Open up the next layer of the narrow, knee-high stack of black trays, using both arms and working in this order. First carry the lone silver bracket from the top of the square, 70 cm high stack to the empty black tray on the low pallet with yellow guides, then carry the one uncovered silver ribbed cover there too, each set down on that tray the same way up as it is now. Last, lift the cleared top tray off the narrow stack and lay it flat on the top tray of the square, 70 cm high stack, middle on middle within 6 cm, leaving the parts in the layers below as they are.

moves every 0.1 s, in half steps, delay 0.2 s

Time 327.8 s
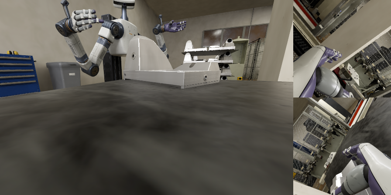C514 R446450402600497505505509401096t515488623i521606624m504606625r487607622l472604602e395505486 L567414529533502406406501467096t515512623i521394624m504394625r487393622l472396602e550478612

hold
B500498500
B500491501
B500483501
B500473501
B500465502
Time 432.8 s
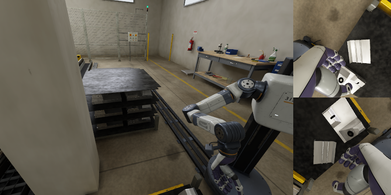C528 R591626311537559428473581552043t515518624i521576626m504576625r488576622l472579609e580608408 L677626256419559502441419501042t515482624i521424625m504424625r488424622l473422609e760619294

hold
B499499500
B498498499
B496495498
B493492496
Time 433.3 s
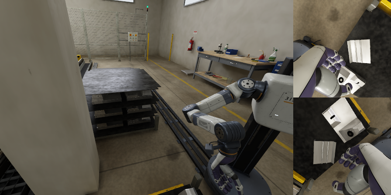C528 R591626311537559428474581552043t515518624i521576626m504576625r488576622l472579609e580608408 L677626256419559502441419501042t515482624i521424625m504424625r488424622l473422609e760619295

B490488495
B488485494
B484482493
B482478491
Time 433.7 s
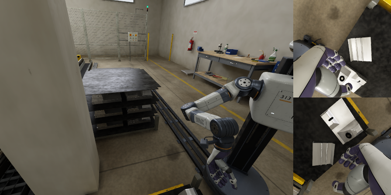C528 R588625318536559427474581553043t515518624i521576626m504576625r488576622l472579609e579608413 L674626262419559503441419502042t515482624i521424625m504424625r488424622l473422609e757619298

B480475490
B478472489
B476469487
B473466486
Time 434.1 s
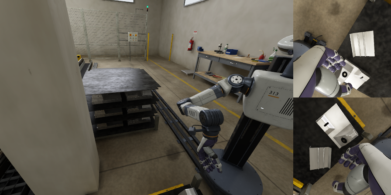C528 R582626333534559426476581553043t515518624i521576626m504576625r488576622l472579609e575608428 L666626275419559505441419504042t515482624i521424625m504424625r488424622l473422609e751619308

B472463485
B470459485
B469456484
B467454482
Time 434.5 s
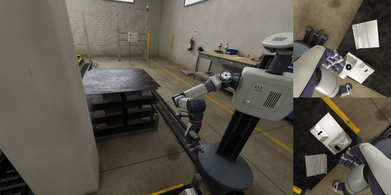C528 R572625357531559425478581554043t515518624i521576626m504576625r488576622l472579609e570608451 L654626295420559508442419506042t515482624i521424625m504424625r488424622l473422609e740619324

B466451481
B466448481
B465446480
B465444479
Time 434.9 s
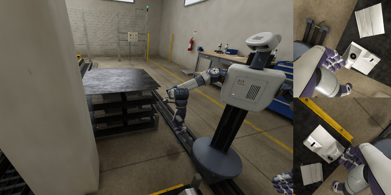C528 R560625388527559423481581555043t515518624i521576626m504576625r488576622l472579609e563608481 L638626322420559513442419509042t515482624i521424625m504424625r488424622l473422609e727619345

B465441479
B464439479
B465437478
B466435477
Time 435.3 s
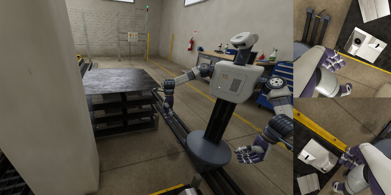C528 R547625424522559422484581556043t515518624i521576626m504576625r488576622l472579609e556608516 L620626353421559518443419513042t515482624i521424625m504424625r488424622l473422609e710619371

B465433477
B466433477
B468432477
B469430477
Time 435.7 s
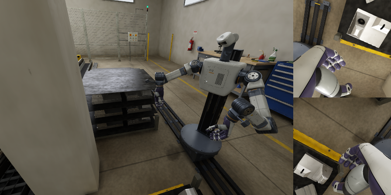C528 R532626464517558421488581557043t515518624i521576626m504576625r488576622l472579609e548608555 L601626388423559523444419517042t515482624i521424625m504424625r488424622l473422609e693619400

B470431477
B471431477
B473431477
B475431478
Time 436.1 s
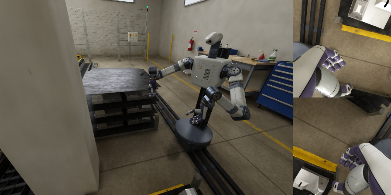C528 R518626506511558420492581558043t515518624i521576626m504576625r488576622l472579609e541608596 L582626425424559528445419521042t515482624i521424625m504424625r488424622l473422609e674619430

B476432478
B478434478
B479434479
B481436480
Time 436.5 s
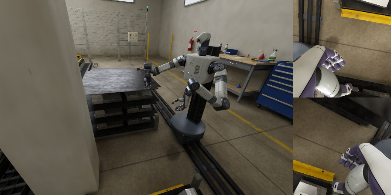C528 R506626546505558419496581558043t515518624i521576626m504576625r488576622l472579609e535608634 L563626461426559533446419524042t515482624i521424625m504424625r488424622l473422609e656619460

B483438480
B484440480
B486442481
B488445483
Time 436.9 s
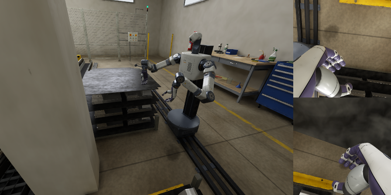C528 R495625582500559419500581559043t515518624i521576626m504576625r488576622l472579609e529608669 L547626494429559538448419528042t515482624i521424625m504424625r488424622l473422609e640619488

B488448484
B490451485
B492454485
B492458486
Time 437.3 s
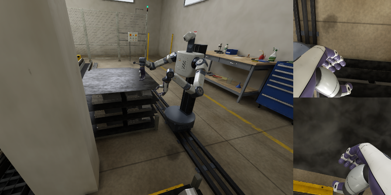C528 R486625613496558419503581558043t515518624i521576626m504576625r488576622l472579609e525608699 L534626523431559542450419530042t515482624i521424625m504424625r488424622l473422609e626619512

B493462488
B495465489
B496468490
B496473491
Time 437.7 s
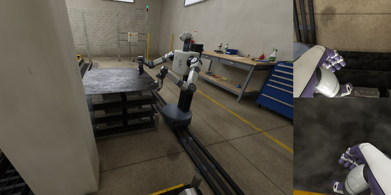C528 R480625637493558419505581558043t515518624i521576626m504576625r488576622l472579609e522608722 L524626544432559544451419532042t515482624i521424625m504424625r488424622l473422609e615619531

B497477492
B498481494
B498485495
B498489497
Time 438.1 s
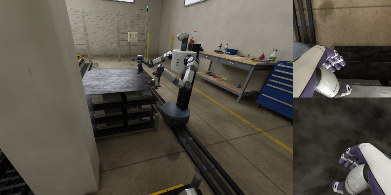C528 R476625652491558419507581558043t515518624i521576626m504576625r488576622l472579609e520608737 L517626558434559546452419534042t515482624i521424625m504424625r488424622l473422609e607619543

B499493498
hold
B500497499
B499494498
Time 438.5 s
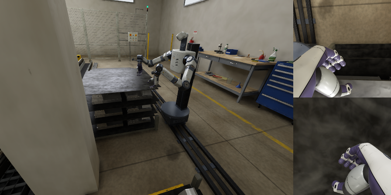C528 R475625657490558419507581558043t515518624i521576626m504576625r488576622l472579609e520608743 L515626563434559547452419534042t515482624i521424625m504424625r488424622l473422609e605619548

B499490497
B499486495
B498481494
B497477493
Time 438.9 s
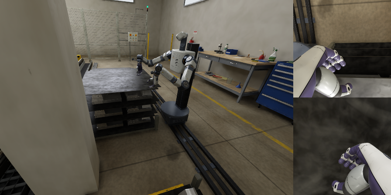C528 R474625661489559420508581558043t515518624i521576626m504576625r488576622l472579609e519608746 L514626567434559547452419534042t515482624i521424625m504424625r488424622l473422609e603619551

B497473492
B498469490
B498465489
B497462488
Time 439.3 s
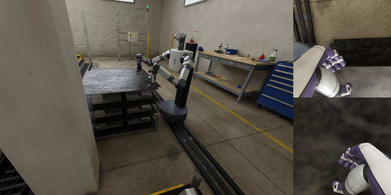C528 R470625674488559420509581558043t515518624i521576626m504576625r488576622l472579609e518608757 L508626579435559549453419535042t515482624i521424625m504424625r488424622l473422609e598619561

B497458487
B498454486
B498450485
B498447483
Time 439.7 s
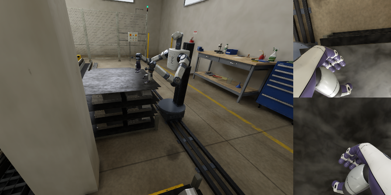C528 R465625696485559420511581557043t515518624i521576626m504576625r488576622l472579609e516608776 L499626600437559551455419537042t515482624i521424625m504424625r488424622l473422609e589619577

B498444482
B499442482
B501440482
B502437481
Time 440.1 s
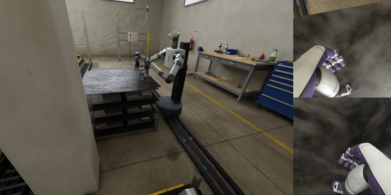C528 R458625727481558421514581557043t515518624i521576626m504576625r488576622l472579609e513608803 L487626629440559554456419540042t515482624i521424625m504424625r488424622l473422609e576619600

B502434480
B503432479
B504430479
B505428478
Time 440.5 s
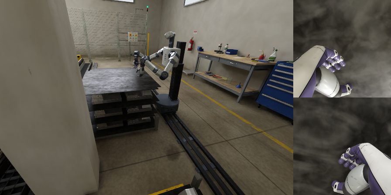C528 R450625762476559423517581556043t515518624i521576626m504576625r488576622l472579609e510608835 L473626662443559558459419542042t515482624i521424625m504424625r488424622l473422609e561619629

B507427478
B509427477
B510426477
B511425477
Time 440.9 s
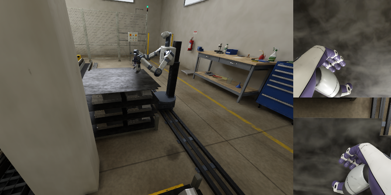C528 R442625802471558424521581555043t515518624i521576626m504576625r488576622l472579609e507608870 L459626701447559561462419545042t515482624i521424625m504424625r488424622l473422609e544619661

B512424477
B513425477
B515427477
B517428478
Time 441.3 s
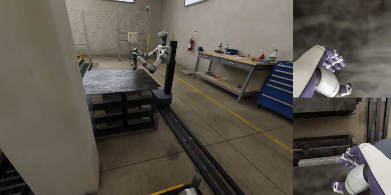C528 R434625844466558427525581553043t515518624i521576626m504576625r488576622l472579609e504608907 L444626742452559565465419547042t515482624i521424625m504424625r488424622l473422609e526619696

B517428478
B518428478
B519431478
B519433479
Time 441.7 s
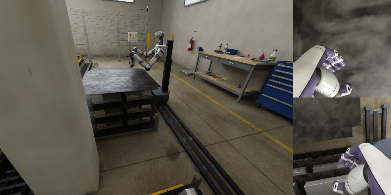C528 R427625885461559429528581551043t515518624i521576626m504576625r488576622l472579609e501608943 L429626782456559568468419549042t515482624i521424625m504424625r488424622l473422609e509619731

B520435479
B521437480
B521440481
L500500500 B521443481
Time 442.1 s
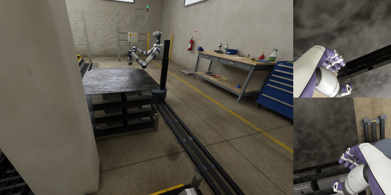C528 R421625923456558432532581549043t515518624i521576626m504576625r488576622l472579609e499608977 L417626820461559571471419551042t515482624i521424625m504424625r488424622l473422609e493619765

B520446482
B520449483
B520451484
B519455485
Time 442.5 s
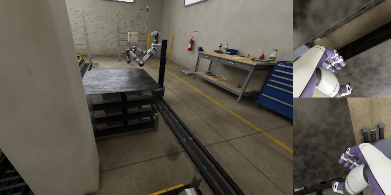C528 R416625955453558434534581547043t515518624i521576626m504576625r488576622l472579609e497608999 L407626853465559573474419553042t515482624i521424625m504424625r488424622l473422609e480619794

B518459486
B517462487
B516466488
B512476489
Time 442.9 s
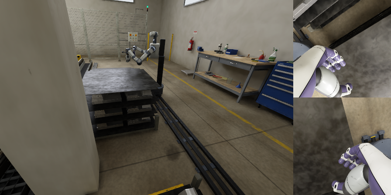C528 R413625981450558436536581546043t515518624i521576626m504576625r488576622l472579609e496608999 L399626880468559574477419554042t515482624i521424625m504424625r488424622l473422609e469619818

B505490491
B500499492
B499502493
B500501494
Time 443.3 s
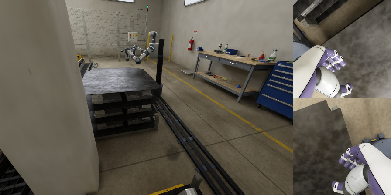C528 R412626995448558438538581544043t515518624i521576626m504576625r488576622l472579609e496608999 L395626894470559575478419555042t515482624i521424625m504424625r488424622l473422609e462619832

B500499495
hold
B500500499
hold
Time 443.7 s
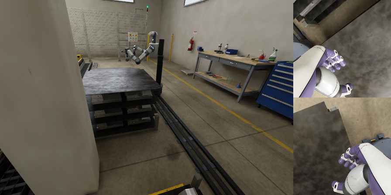C528 R413626996447559439539581544043t515518624i521576626m504576625r488576622l472579609e499608999 L395626896471559576479419555042t515482624i521424625m504424625r488424622l473422609e461619833

hold
hold
hold
hold
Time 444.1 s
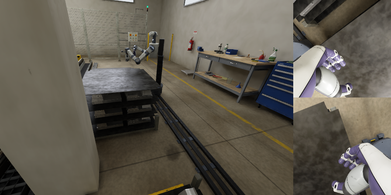C528 R414625996447559439539581544043t515518624i521576626m504576625r488576622l472579609e499608999 L395626895471559576479419555042t515482624i521424625m504424625r488424622l473422609e461619833

hold
R512514498500504500500 L487514485500496500500
R526530496500508500500 L474532468500492500500
R538546495502510499500 L460548450500486500500
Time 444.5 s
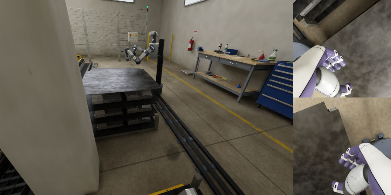C528 R414625996447558439539581544043t515518624i521576626m504576625r488576622l472579609e499608999 L395626895471559576479419555042t515482624i521424625m504424625r488424622l473422609e461619833

R544554493502512499500 L451556442502484501500
R550562493501514498500 L447560437502482501500
R554564492499516498500 L447562435501482502500
R556566493499516498500 L446564433501482502500
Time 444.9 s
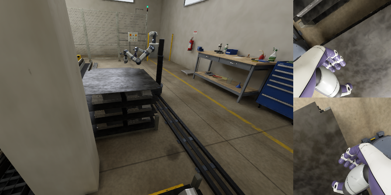C528 R421635995442559444542581541043t515518624i521576626m504576625r488576622l472579609e507611999 L386636885464558573475418552042t515482624i521424625m504424625r488424622l473422609e463620831

R556566493499516498500 L444564433501480502500
R556566491501514498500 L444564433500480500500
R556566491502514499500 L445564435500480500500
R554566492502514499500 L445562435501482502500
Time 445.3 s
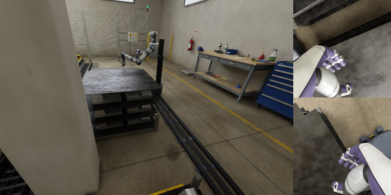C528 R433649994437560451548580536043t515518624i521576626m504576625r488576622l472579609e519615999 L374649871455557569469418548042t515482624i521424625m504424625r488424622l473422609e465621829

R551562495501516498500e551516497 L445560437501482502500
R546556494499514498500 L449556442501482502500
R542550494499512498500 L453552447501484502500
R536544495500510500500 L461546453500486500500
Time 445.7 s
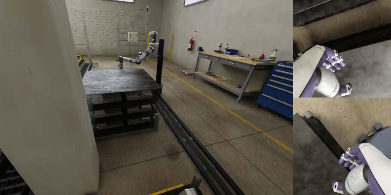C528 R443662993433561458552579532043t515518624i521576626m504576625r488576622l472579609e529618999 L363661858447556563463417543042t515482624i521424625m504424625r488424622l473422609e462620832

R528534496502508499500 L468534464500488500500
R518522497 L481520479
hold
hold
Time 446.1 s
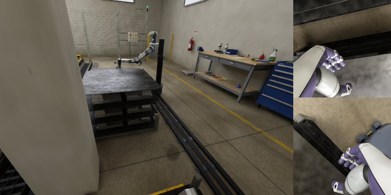C528 R450670992430561463554579529043t515518624i521576626m504576625r488576622l472579609e536619999 L356670849441556559460417539042t515482624i521424625m504424625r488424622l473422609e457616836

hold
Le499494490
L498500501e498484480
Le499480475
Le499478475
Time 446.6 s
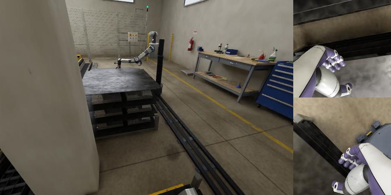C528 R450670992430562463554579529043t515518624i521576626m504576625r488576622l472579609e537620999 L355670849441556558460417539042t515482624i521424625m504424625r488424622l473422609e456615836

Le499476477
Le497474478
Le496474480
Le495474483
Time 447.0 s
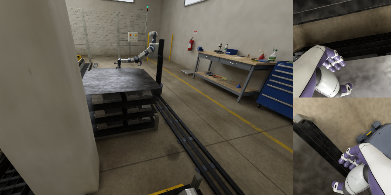C528 R450670992430562463554579529043t515518624i521576626m504576625r488576622l472579609e537620999 L355670849441556558460417539042t515482624i521424625m504424625r488424622l473422609e456611831

Le495472485
hold
L502500499
hold
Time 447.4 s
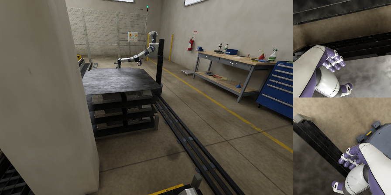C528 R450670992430562463554579529043t515518624i521576626m504576625r488576622l472579609e537620999 L355670849440556558460417539042t515482624i521424625m504424625r488424622l473422609e454605827

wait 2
R500506500e502508499 L500506500e499504498
R500520500e502522499 L500522500e499518498
R500538500e500536500 L500538500e500536500
R500552500e502544499 L500552500e499546504
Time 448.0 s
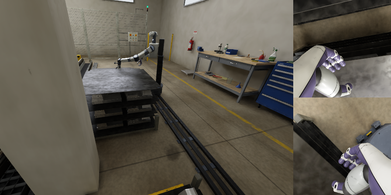C528 R450671992430561463554579529043t515518624i521576626m504576625r488576622l472579609e537620999 L355671849441556558460417539042t515482624i521424625m504424625r488424622l473422609e454605827

R500552500e502546499 L500554500e499546504
R500548500e502544499 L500548500e499544502
R500544500e500542500 L500542500e500544500
R500542500e500542500 L500540500e500542500
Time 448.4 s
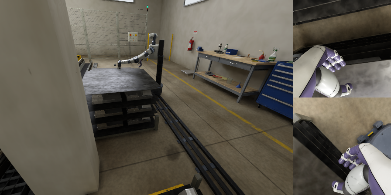C528 R450680992430561463554579529043t515518624i521576626m504576625r488576622l472579609e537629999 L355680849441556558460417539042t515482624i521424625m504424625r488424622l473422609e454613827

R500536500e501540502 L500536500e501540498
R500522500e499534502 L500524500e502532493
hold
hold
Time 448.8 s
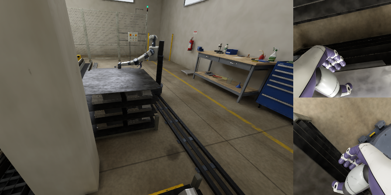C528 R450689992430561463554579529043t515518624i521576626m504576625r488576622l472579609e537637999 L355689849441556558460417539042t515482624i521424625m504424625r488424622l473422609e454622827

hold
L500502500
hold
R500504500
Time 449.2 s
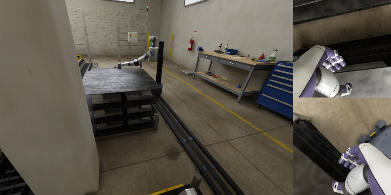C528 R450689992430561463554579529043t515518624i521576626m504576625r488576622l472579609e537639999 L355689849441556558460417539042t515482624i521424625m504424625r488424622l473422609e454624827

R493512498
R486524496
R479536494
R477546492
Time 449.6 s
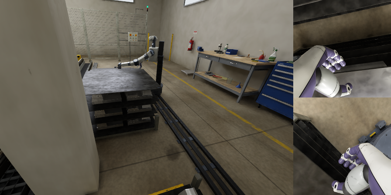C528 R450690992430562463554579529043t515518624i521576626m504576625r488576622l472579609e537640999 L355690849441556558460417539042t515482624i521424625m504424625r488424622l473422609e454624827

R474548491
R472548490
R463536488
R454522487t500504500i500495499m500495500r500495500l500495500
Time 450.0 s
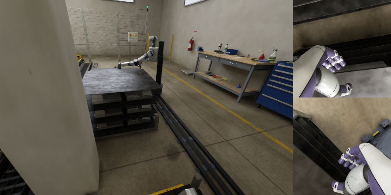C528 R445699990430561463554579529043t515518624i521576626m504576625r488576622l472579609e534645999 L355690849441556558460417539042t515482624i521424625m504424625r488424622l473422609e454624827

R454510485
R456504486i500496500
R463502488t500503500m501500500
R472502492t501510498i500495499m500498499l500499500
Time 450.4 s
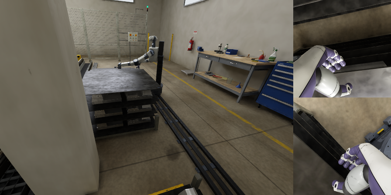C528 R437704988430561463554579529036t515521624i521572625m504572625r488572622l472575609e527649999 L355690849441556558460417539042t515482624i521424625m504424625r488424622l473422609e454624827

R484500494t500502500i500498500m500499500
Rt500507499i500495499m500497500
Rt499495501i500502501m500501501
Rt500502501i500496501m500496501r500495500l500495500
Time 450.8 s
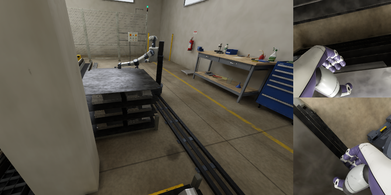C528 R431705986430562463554579529027t516527623i521568625m504570625r488571622l472573609e522651999 L355690849441556558460417539042t515482624i521424625m504424625r488424622l473422609e454624827

Rt500501501m500496500
Ri500494500m500495500r500495500l500495500
Rt500505500i500493500m500494500r500495500l500495500
Ri500497499m500495500r500495500l500495500
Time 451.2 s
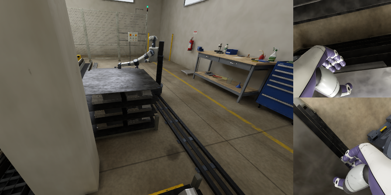C528 R431705986430562463554579529023t515528624i521565626m504566625r488567622l472569609e522651999 L355690849441556558460417539042t515482624i521424625m504424625r488424622l473422609e454624827

Rt500504500m500495500r500495500l500494500
Rt500504500m500494500r500495500l500494500
Rt500505500m500495500r500499500l500495500
Rt500505500i499500500m500497500l500498500
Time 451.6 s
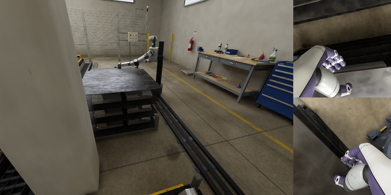C528 R431705986430562463554579529014t515532624i521563625m504560626r488562622l472563609e522651999 L355690849441556558460417539042t515482624i521424625m504424625r488424622l473422609e454624827

Rt500505500m500500499r500501499l501500500
Rt500505498i500497499m500496498r500498499l501498499
Rt501518493i500490497m500492497r500496499
Rt503529486i500483494m500488495r500495498l500497499
Rt504532483i499482493m501487494r501494498
hold
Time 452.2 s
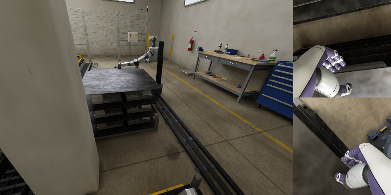C528 R431705986430561463554579529005t515539624i521560624m504558626r487561622l472561609e522651999 L355690849441556558460417539042t515482624i521424625m504424625r488424622l473422609e454624827

Rl500497499
hold
Rt504530485m500487494
R510500499499502498500
R531500499
R560500498
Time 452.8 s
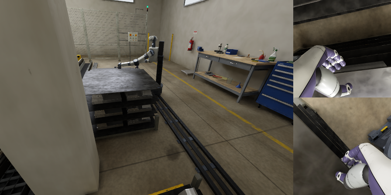C528 R431705986430561463553579529003t515540623i520560624m505557626r488561621l472560609e522651999 L355690849441556558460417539042t515482624i521424625m504424625r488424622l473422609e454624827

R586498501501502496500
R599498503
R601498503501502496500
R602498500
